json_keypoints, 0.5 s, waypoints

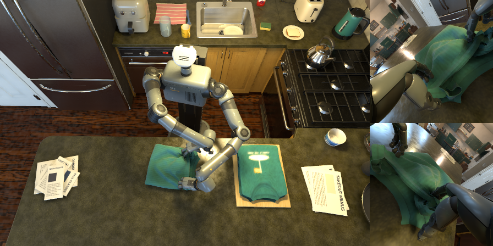R 410 124 35, 0 0 -100, 39 -92 0, 90, tips 17 -7 124, 28 100 125, 6 100 125, -13 40 67. L 622 150 51, 1 0 -100, -1 100 0, 57, tips 17 -10 124, 27 -84 125, 6 -84 125, -16 -84 121. Base. Camera 907 213 1459, -44 -12 -89, -24 97 -1
{"right": {"points": [410.7, 124.2, 155.3, 388.5, 174.5, 35.2, 431.7, 73.0, 35.4], "thumb": [16.7, -6.7, 123.7], "index": [28.5, 100.0, 124.7], "middle": [5.6, 100.1, 124.5], "ring": [-13.1, 40.0, 66.6]}, "left": {"points": [620.5, 150.8, 171.2, 621.7, 188.9, 51.1, 622.3, 111.8, 51.4], "thumb": [16.9, -10.0, 123.5], "index": [26.9, -83.5, 124.5], "middle": [5.6, -83.7, 124.7], "ring": [-15.9, -84.0, 120.7]}, "base": [0.0, 0.0, 0.000]}

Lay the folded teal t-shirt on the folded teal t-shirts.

{"right": {"points": [404.9, 138.3, 154.1, 388.8, 174.1, 33.8, 419.7, 100.0, 34.4], "thumb": [16.8, 6.5, 123.9], "index": [27.4, 84.1, 124.8], "middle": [5.6, 84.2, 124.5], "ring": [-13.4, 39.8, 66.1]}, "left": {"points": [620.3, 150.8, 171.2, 621.6, 189.2, 51.1, 622.3, 111.7, 51.4], "thumb": [16.9, -10.1, 123.5], "index": [27.1, -83.7, 124.1], "middle": [5.6, -83.7, 124.1], "ring": [-15.4, -84.1, 120.7]}}
